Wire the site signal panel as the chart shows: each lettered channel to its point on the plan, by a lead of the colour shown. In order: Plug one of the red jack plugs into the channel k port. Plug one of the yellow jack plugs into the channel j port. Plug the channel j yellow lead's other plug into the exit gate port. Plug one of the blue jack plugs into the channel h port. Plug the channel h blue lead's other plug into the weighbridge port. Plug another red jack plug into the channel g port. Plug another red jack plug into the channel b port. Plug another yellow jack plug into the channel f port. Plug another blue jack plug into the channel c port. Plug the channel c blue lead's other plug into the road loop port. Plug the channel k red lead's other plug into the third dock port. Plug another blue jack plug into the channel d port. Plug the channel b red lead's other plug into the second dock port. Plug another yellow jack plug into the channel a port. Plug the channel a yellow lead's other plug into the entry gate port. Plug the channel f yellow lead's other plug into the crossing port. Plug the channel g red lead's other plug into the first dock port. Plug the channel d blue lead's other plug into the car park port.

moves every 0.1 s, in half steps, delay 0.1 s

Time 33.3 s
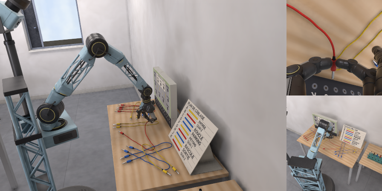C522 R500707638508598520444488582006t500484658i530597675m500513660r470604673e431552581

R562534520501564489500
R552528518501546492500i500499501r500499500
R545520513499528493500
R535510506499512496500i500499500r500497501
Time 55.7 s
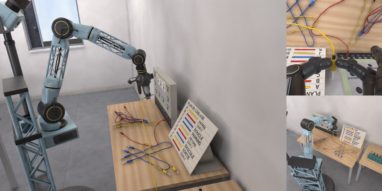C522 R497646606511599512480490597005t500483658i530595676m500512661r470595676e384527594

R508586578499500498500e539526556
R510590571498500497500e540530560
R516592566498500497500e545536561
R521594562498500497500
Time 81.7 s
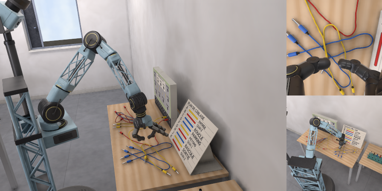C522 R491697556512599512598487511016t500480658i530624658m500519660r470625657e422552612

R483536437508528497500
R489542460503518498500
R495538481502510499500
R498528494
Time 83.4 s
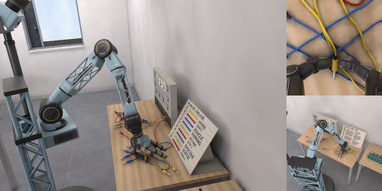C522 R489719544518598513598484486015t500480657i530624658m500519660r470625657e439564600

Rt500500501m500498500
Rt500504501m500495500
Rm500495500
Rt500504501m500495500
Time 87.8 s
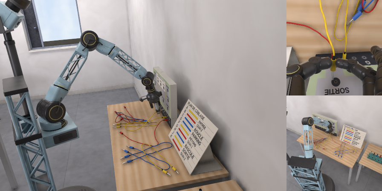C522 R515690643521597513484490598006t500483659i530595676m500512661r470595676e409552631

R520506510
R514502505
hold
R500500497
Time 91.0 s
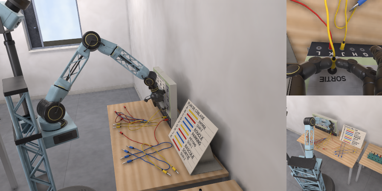C522 R524688645528594518474489596006t500483659i530595676m500512661r470595676e413552627

Rt500499500m500501500
R499500498
R497502500500498500500t500498500m500501500
R496502498502498499500t500498500m500502500
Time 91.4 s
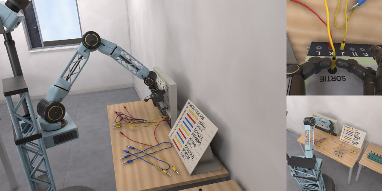C522 R524688645528594518474489596007t500483659i530595676m500513661r470595676e413552627

R493502498502496496500t500497500m500502500
R489500499501494494500t500503499i500530481m500497499r500530480
R489504499502492493500t500507499m500494499
R490512500502492493500m500494499
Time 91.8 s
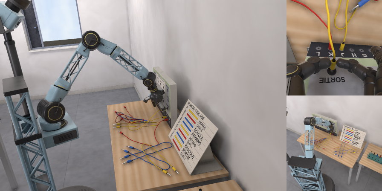C522 R523688644530593520471489595010t500481659i530601673m500514661r470601673e412551625

R494514499502492493500t500501499m500498499
R498510501501494494500t500504496i500499501m500491494r500499501
R501504502t500510493i500494505m500484490r500494505e504502499
R506502501t500514492i500493506m500479487r500493506e504504505
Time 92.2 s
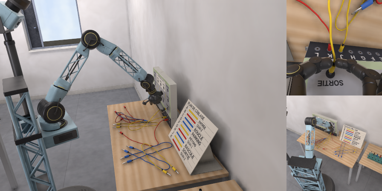C522 R521690644533592522466490593003t500484658i530624658m500511660r470624657e413549620

R512500503i500492506r500492506e507506505
R521498504i500492506r500492506e511510504
R531498507i500492506m500481489r500492506e513514507
R535498508i500492505r500492505e516516508
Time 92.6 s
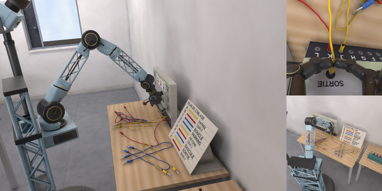C522 R522690644533592522466490593001t500485658i530614665m500509659r470615665e414550621

R533500507i500492505r500492505e516514508
R527500505r500493504e514512505
Rt500509495i500503499m500487493r500501499e510510503
R524500504t500502498i500513491m500497498r500512492
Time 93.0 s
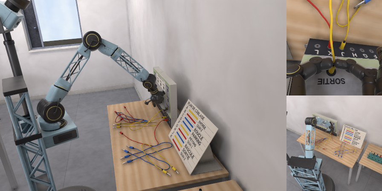C522 R525690645533592522466490593001t500485657i530605671m500509658r470606671e416552623

Rt500498500i500518486m500505501r500519487
Rt500497501m500506502r500516488
R518500504500498500500m500505502
R507502502t500498501i500504497m500502501
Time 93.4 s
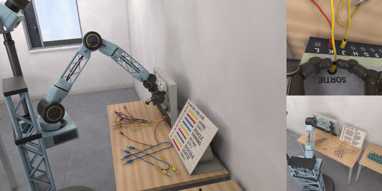C522 R527690645534591522466490593009t500483657i530621660m500515659r470623659e416552622

R490500497t500499501r500504496
R479500496r500505496
R480500498
R492500499t500501500m500499500
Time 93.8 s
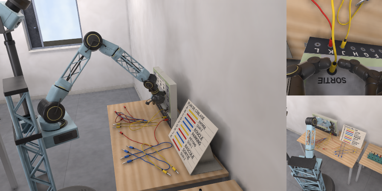C522 R526690645533592523465490593013t500481658i530625656m500517660r470622660e416552622

Rm500498500r500501499
hold
Rt500498500m500502500
R497498500
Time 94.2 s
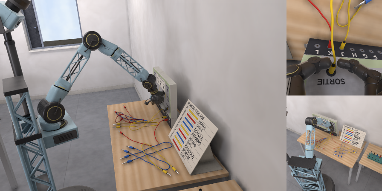C522 R525690645533592523465490593011t500482658i530625657m500516660r470625657e415551622

R494494499
R489482496
R482470496500504503500
R466464502497516510500e460480516
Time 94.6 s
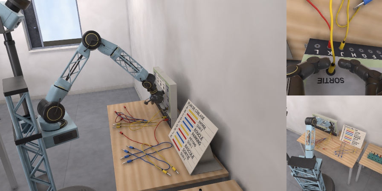C522 R524689645533592523465490593015t500480658i530625657m500518660r470625657e414550621

R452464510496528518500e448484534
R438482521497540525500e449500555
R431500529498548530500e456514570
R424522536501556537500e470526572
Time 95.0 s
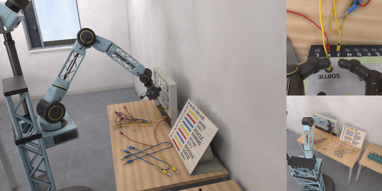C522 R515683646527595517483488598015t500480658i530625657m500518660r470625657e405547627

R421538539505562542500
R423556538509564541500
R427566537512560539500
R437570529513548530500
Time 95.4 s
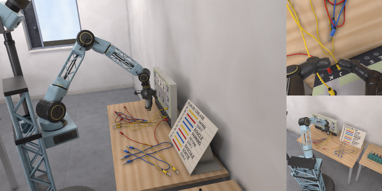C522 R499689654507599514528485595015t500480658i530625657m500518660r470625657e401552639

R455570517512534521500e527528515
R475560507509520511500e527526512
R490544503505508506500
R497526500
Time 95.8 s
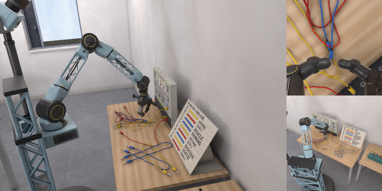C522 R489703659496598521554485583015t500480658i530625657m500518660r470625657e406558642

hold
R500502500
hold
R500500500
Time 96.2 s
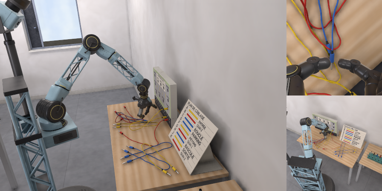C522 R489706659495598522555484582015t500480658i530625657m500518660r470625657e408559643

R500508500
R500520500
R500534500500498500500
R500546503
R500546503
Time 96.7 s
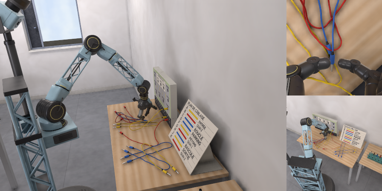C522 R489710659495598522555484582015t500480658i530625657m500518660r470625657e410561643

R500534503
R500518500e505512509
R500508500
hold
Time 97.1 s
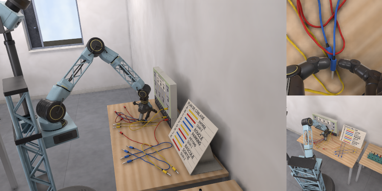C522 R489717659495598522554484583015t500480658i530625657m500518660r470625657e413565645

hold
Rt500505500m500496500
Rt500506500m500495500
Rm500495500
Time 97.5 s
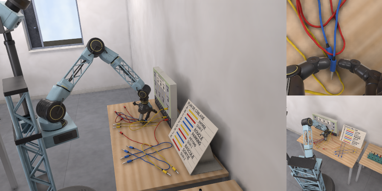C522 R489718660495598522554484583014t500480658i530625657m500518660r470625657e413566645

Rt500504500m500495500
Rt500501498i500499501m500495497r500499501
Ri500497502m500495496r500497503
R500496500t500503497i500496503m500493496r500496504
